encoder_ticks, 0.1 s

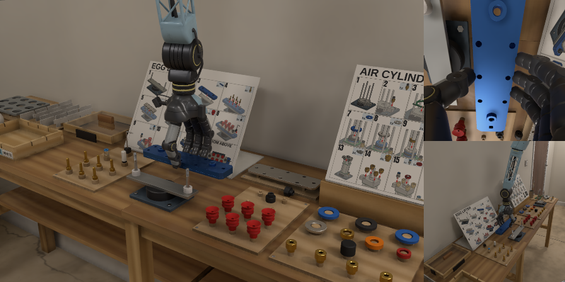R joints 3 77 3 90 -13 14 13, 708 -10 867, 0 0 -100, 100 -5 0, 55, tips 0 -41 176, 30 37 178, 0 37 178, -30 38 178. Torso joints 867. Base. Camera -279 -722 1381, 79 50 -36, 53 -85 -1
2085,2920,2082,3069,1905,2205,2193,55,0,-41,176,30,37,178,0,37,178,-30,38,178,867,0,0,2048

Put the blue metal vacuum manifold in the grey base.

2085,2882,2083,3102,1908,2211,2192,40,0,-23,172,30,27,176,0,27,176,-30,28,176,867,0,0,2048
